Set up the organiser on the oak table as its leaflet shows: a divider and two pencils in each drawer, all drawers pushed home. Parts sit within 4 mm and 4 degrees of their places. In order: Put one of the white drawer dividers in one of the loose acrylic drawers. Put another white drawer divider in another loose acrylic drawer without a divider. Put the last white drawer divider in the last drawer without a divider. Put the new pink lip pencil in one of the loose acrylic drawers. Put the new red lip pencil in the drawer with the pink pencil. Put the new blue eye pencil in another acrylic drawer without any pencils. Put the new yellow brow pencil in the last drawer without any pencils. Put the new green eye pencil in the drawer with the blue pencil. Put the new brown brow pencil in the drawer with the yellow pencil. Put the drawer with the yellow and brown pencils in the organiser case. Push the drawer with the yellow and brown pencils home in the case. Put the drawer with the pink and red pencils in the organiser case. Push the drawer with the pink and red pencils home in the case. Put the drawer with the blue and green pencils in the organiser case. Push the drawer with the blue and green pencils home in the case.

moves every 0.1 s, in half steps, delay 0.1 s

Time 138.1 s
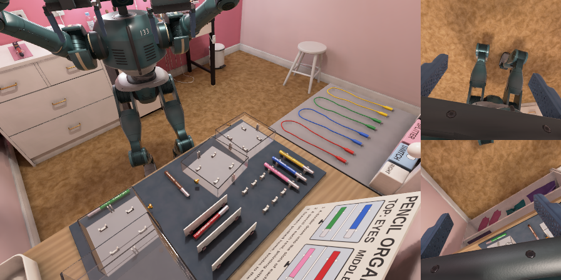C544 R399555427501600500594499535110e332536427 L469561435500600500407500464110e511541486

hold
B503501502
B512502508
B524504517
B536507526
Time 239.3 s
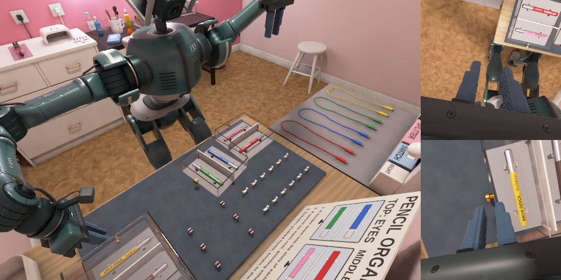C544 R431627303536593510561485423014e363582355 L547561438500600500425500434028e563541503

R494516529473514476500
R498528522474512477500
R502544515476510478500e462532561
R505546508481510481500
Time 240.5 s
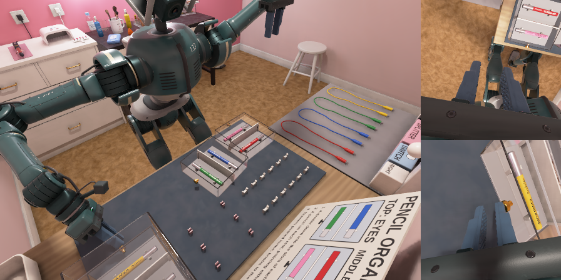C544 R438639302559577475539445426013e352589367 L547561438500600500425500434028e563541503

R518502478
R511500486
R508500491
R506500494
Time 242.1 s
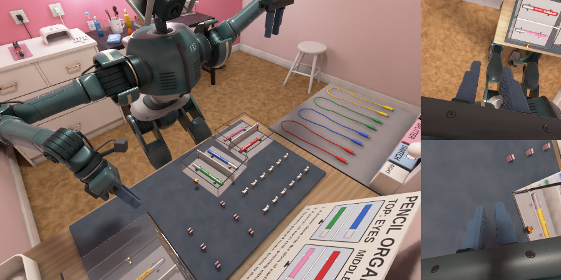C544 R450622324553584485547457423014e353588366 L547561438500600500425500434028e563541503

R565498588510494506500
R564498587510494506500
R564500587509496508500
R564500587509496508500
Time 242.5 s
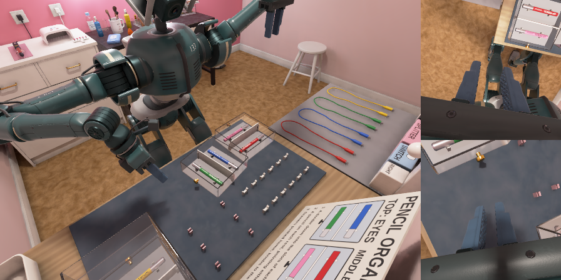C544 R464622343548587493552465422014e361582357 L547561438500600500425500434028e563541503

R564500587510496506500e580454451
R564500587510496506500
R564498587510496506500
R564500587510494506500
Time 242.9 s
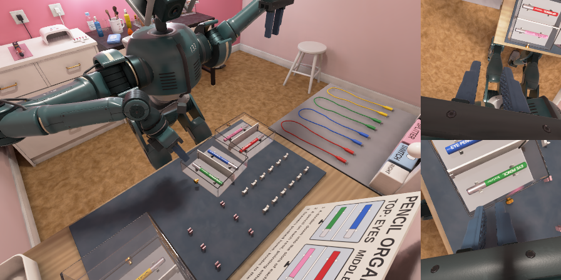C544 R478622362543590500556473422014e378573346 L547561438500600500425500434028e563541503

R565500585509494508500
R565500585509496508500e619458483
R564498587510496506500e617460493
R562498586510496506500e616466504
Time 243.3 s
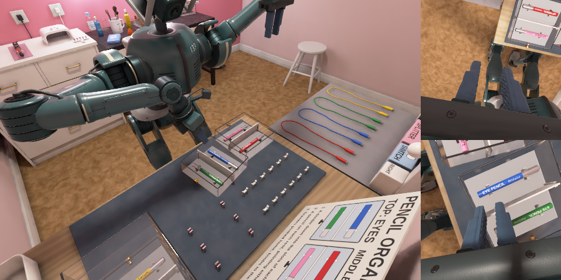C544 R492622381538592507560482422014e403565340 L547561438500600500425500434028e563541503

R565498585510496506500e617478512
R565500585507496507500e618486519
R565498585508496505500e612488528
R563498584510496506500e604492534
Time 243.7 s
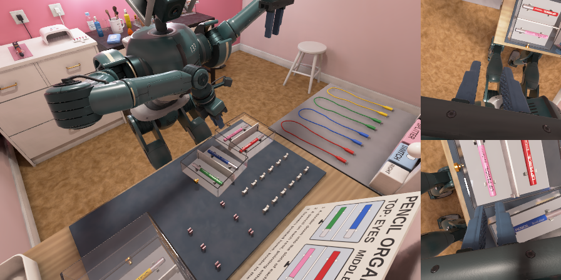C544 R506622400532594515563490423014e429559342 L547561438500600500425500434028e563541503

R558498576508496505500
R550500567507496504500
R536498548505496503500
R521498530503498502500
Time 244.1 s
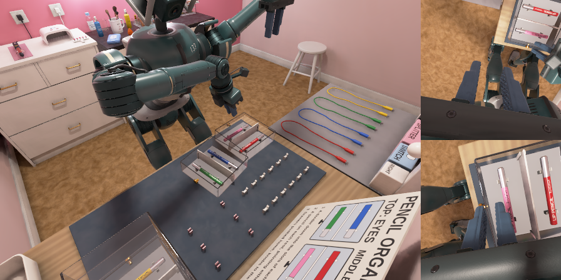C544 R517621416527594521565498424014e449558350 L547561438500600500425500434028e563541503

R510500514
hold
hold
hold
hold
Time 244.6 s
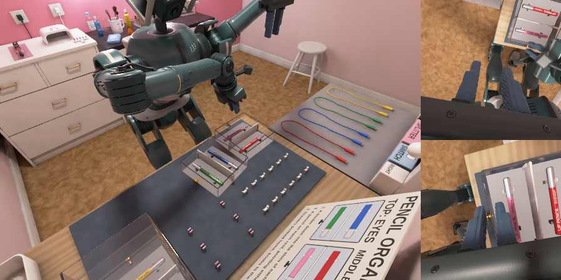C544 R519621418527594522566499425014e454558352 L547561438500600500425500434028e563541503

R491506492500500500508
R477514483
R464528475
R456540472
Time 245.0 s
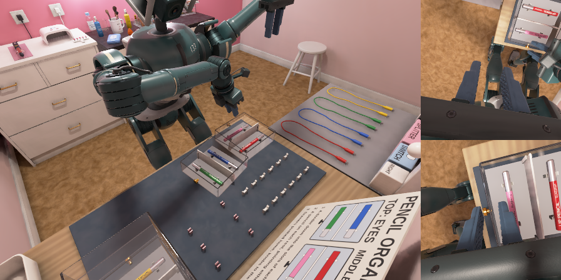C544 R516623416527594522566499425022e451559351 L547561438500600500425500434028e563541503

R468548480
R485552490
R497546498e507518497
R500536500e509512501
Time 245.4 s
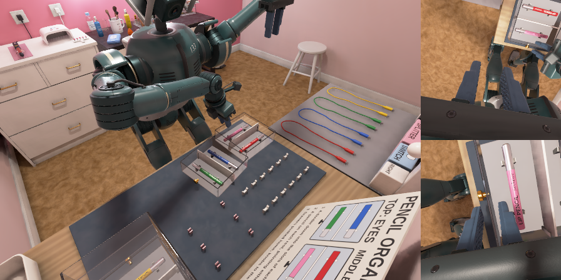C544 R511634412527594522566499425022e446564346 L547561438500600500425500434028e563541503

R500528500e506510499
R500522500e504510498
Re501506498
R500502500
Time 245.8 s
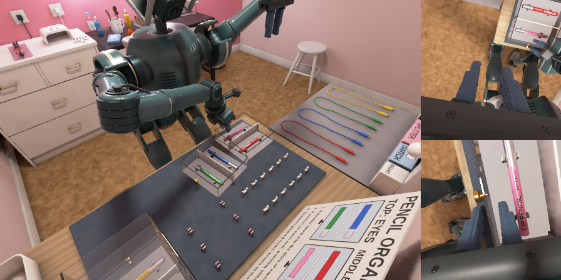C544 R511640412527594522566499425022e448566346 L547561438500600500425500434028e563541503

hold
hold
R500500500500500500478
hold
hold
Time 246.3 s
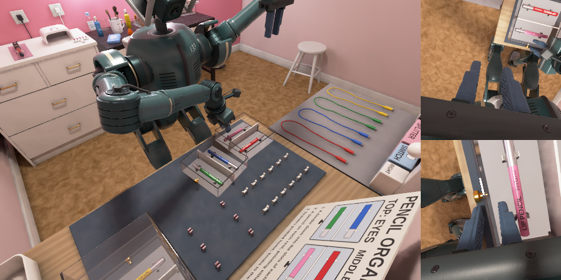C544 R511640412527594522566499425016e448567346 L547561438500600500425500434028e563541503

hold
hold
hold
R500492500
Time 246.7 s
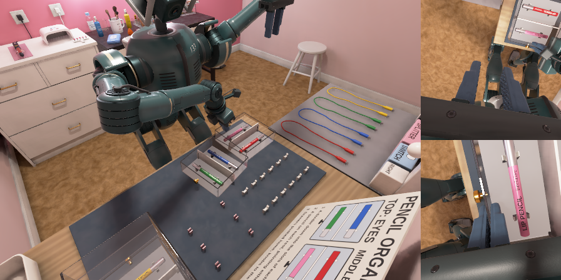C544 R511640412527594522566499425003e448567346 L547561438500600500425500434028e563541503

R500474500
R500450500
R501430498
R493432493
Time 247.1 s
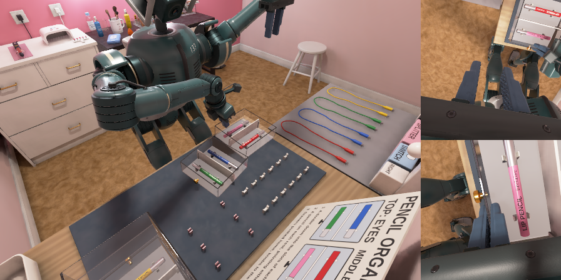C544 R511632412526594522566499425003e447564347 L547561438500600500425500434028e563541503

R480452483
R458474465500498500500e441488482
R438488445502498501500
R424492433
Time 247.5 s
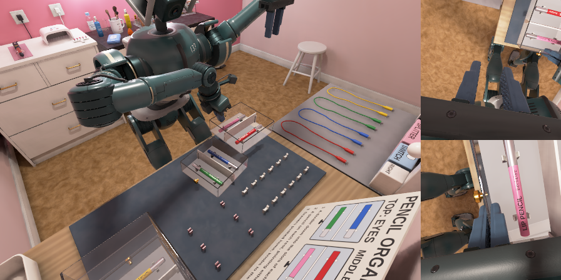C544 R504623407526594523566500425003e438560344 L547561438500600500425500434028e563541503

R419496430502500501500
R419496430
R419494430501498503500e376524498
R419494430502498504500e377526508
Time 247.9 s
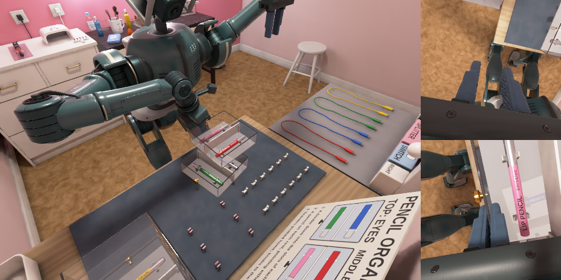C544 R487623392525594524567502425003e413565339 L547561438500600500425500434028e563541503

R421494430e381530517
R421494430502500501500e386534528
R420494429502498501500e392536537
R420494429e403534543
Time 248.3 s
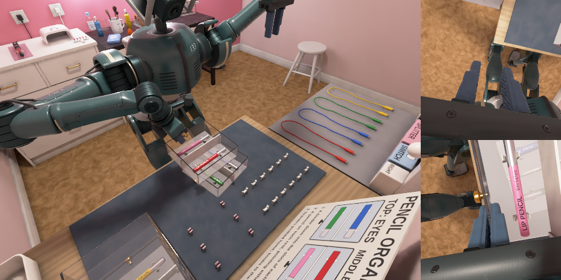C544 R470621376523594526567504426003e387571342 L547561438500600500425500434028e563541503

R420494429501500503500
R420494429501500503500
R421494427501498503500
R419494426
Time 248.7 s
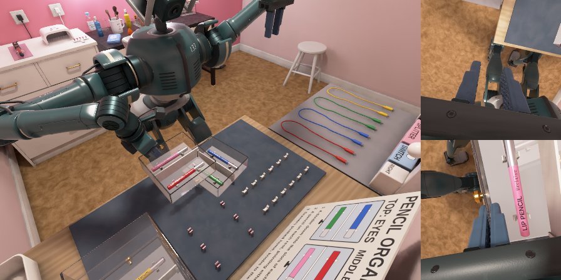C544 R452620361521594528568506427003e368579352 L547561438500600500425500434028e563541503

R419496426
R421494427501500503500
R421494427
R419494426502498501500
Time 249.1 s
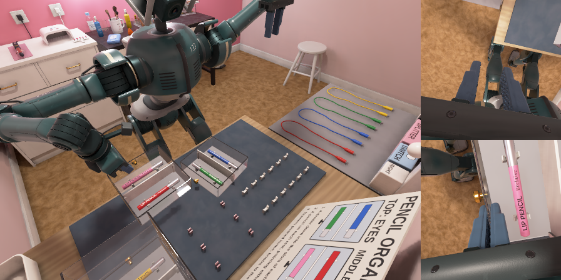C544 R435619346520594529568509427003e358584360 L547561438500600500425500434028e563541503

R418494428502498501500
R422494428501500503500
R433494430501500503500
R452496437501500503500
